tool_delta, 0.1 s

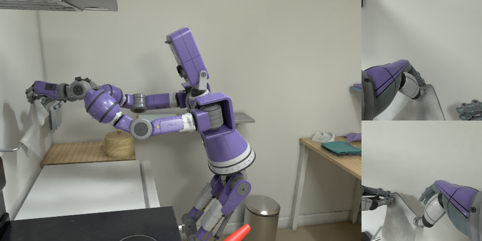R -593 341 1323, -30 42 -86, -95 -22 22, 46, tips 15 16 124, 21 78 126, 4 77 126, -12 78 122. L -615 283 1226, -74 57 36, 67 57 47, 0, tips 15 -40 124, 21 -53 126, 5 -52 125, -12 -46 120. Base. Camera 724, 1 29 96, 100 -2 0

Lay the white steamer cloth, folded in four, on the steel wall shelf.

R500500505500500500499t500500501i500500500m500500500r500500500 Lt503470485i498521490m500509496r500500500
